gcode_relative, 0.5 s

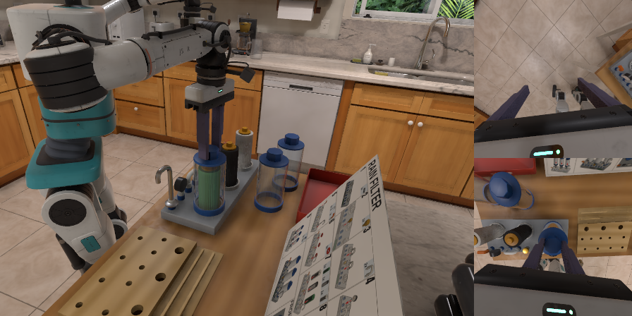R 349 -388 203, 0 0 -100, -78 -63 0, 42. L 460 252 295, 0 0 -100, 21 -98 0, 128. Base. Camera 163 -1021 536, 33 82 -47, 93 -35 5

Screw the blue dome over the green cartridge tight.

T1 G91 G1 X0.1 Y0.2 Z-0.4 A-0.5 B0.1 C-59.0 S32.5
